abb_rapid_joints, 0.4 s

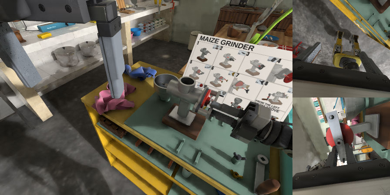R joints 77 68 -111 110 39 34 -61, 443 -136 161, 42 91 1, 0 1 -100, 21. L joints 114 38 -61 122 -47 113 -82, 244 133 369, 0 0 -100, 0 -100 0, 110. Torso joints 430. Base. Camera 121 13 470, 73 13 -67, 18 -98 0
T_ROB_R: MoveAbsJ [76.8,68.3,-111.3,109.6,39.2,34.1,-61.1], vmax, fine, tool0;
T_ROB_R: g_MoveTo 21.4;
T_ROB_L: MoveAbsJ [114.0,38.4,-60.7,122.4,-47.0,113.0,-81.6], vmax, fine, tool0;
T_ROB_L: g_MoveTo 110.0;
Set_torso [430.0];
Set_base [0.0,0.0,0.0];

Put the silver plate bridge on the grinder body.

T_ROB_R: MoveAbsJ [76.8,68.1,-111.1,110.0,39.2,33.7,-61.2], vmax, fine, tool0;
T_ROB_R: g_MoveTo 1.1;
T_ROB_L: MoveAbsJ [114.0,38.5,-60.7,122.5,-47.0,113.0,-81.7], vmax, fine, tool0;
Set_base [0.1,0.1,0.0];
